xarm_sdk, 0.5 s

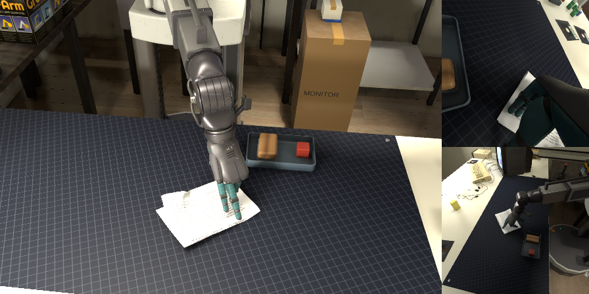R 620 227 16, -28 -22 -94, 74 58 -35, 49, tips 8 -9 122, 21 52 120, 4 57 122, -17 143 92, -36 116 86. Camera 1291 281 725, -74 -8 -67, -11 99 0
arm.set_servo_cartesian([619.9, 226.6, 16.4, -159.3, 0.2, 128.1])
arm.set_gripper_position(447)
arm.move_thumb(8.5, -9.3, 122.0)
arm.move_index(20.9, 52.4, 120.3)
arm.move_middle(4.2, 57.0, 122.0)
arm.move_ring(-17.4, 142.5, 91.6)
arm.move_little(-35.7, 116.0, 86.5)

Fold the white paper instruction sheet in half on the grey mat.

arm.set_servo_cartesian([631.1, 214.7, 44.5, -157.4, -0.3, 128.5])
arm.set_gripper_position(458)
arm.move_thumb(8.8, -8.6, 121.9)
arm.move_index(20.9, 52.7, 120.1)
arm.move_middle(4.1, 58.0, 122.9)
arm.move_ring(-18.4, 142.5, 91.6)
arm.move_little(-35.2, 115.9, 86.6)
